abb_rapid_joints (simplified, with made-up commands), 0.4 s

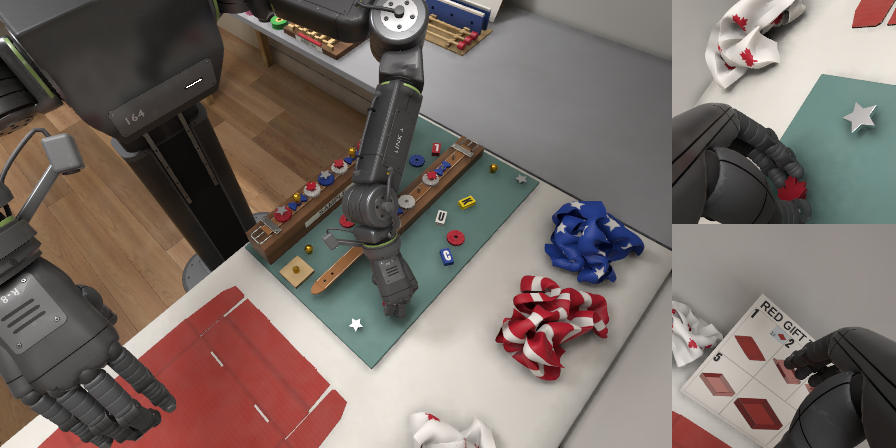R joints 129 48 -110 97 89 -72 48, 572 -221 400, 0 0 -100, 100 0 0, 81, tips 13 -10 103, 18 89 104, 3 89 105, -11 90 102, -24 88 86. L joints 81 30 -113 88 43 -40 67, 580 81 24, 0 1 -100, -94 35 0, 15, tips 12 -24 105, 20 -51 106, 5 -52 105, -8 -34 52, -18 -33 47. Torso joints 735. Base. Camera 772 -135 723, -46 31 -83, 67 74 -9
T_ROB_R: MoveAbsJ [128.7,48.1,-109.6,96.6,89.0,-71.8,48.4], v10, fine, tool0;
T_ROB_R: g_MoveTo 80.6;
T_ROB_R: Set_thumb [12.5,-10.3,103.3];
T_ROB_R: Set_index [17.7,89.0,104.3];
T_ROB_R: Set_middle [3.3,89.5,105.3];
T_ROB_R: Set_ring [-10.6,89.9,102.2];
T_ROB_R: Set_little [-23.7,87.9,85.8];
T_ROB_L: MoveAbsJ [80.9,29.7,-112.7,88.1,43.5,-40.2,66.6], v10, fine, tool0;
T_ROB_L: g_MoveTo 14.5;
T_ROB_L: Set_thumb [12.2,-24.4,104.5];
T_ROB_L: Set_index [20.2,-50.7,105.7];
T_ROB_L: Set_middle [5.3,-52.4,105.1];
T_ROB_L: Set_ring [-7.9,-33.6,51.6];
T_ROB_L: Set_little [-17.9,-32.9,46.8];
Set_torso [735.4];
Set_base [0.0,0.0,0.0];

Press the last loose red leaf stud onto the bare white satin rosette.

T_ROB_R: MoveAbsJ [128.8,48.1,-109.6,96.7,89.0,-71.8,48.5], v10, fine, tool0;
T_ROB_L: MoveAbsJ [86.4,37.7,-110.3,101.1,44.4,-50.7,72.0], v150, fine, tool0;
T_ROB_L: g_MoveTo 0.3;
T_ROB_L: Set_thumb [13.7,-31.1,103.1];
T_ROB_L: Set_index [19.7,-47.6,104.8];
T_ROB_L: Set_middle [5.3,-50.5,104.3];
T_ROB_L: Set_ring [-8.4,-34.6,50.9];
T_ROB_L: Set_little [-17.8,-33.8,45.9];
Set_base [-0.1,0.0,0.0];
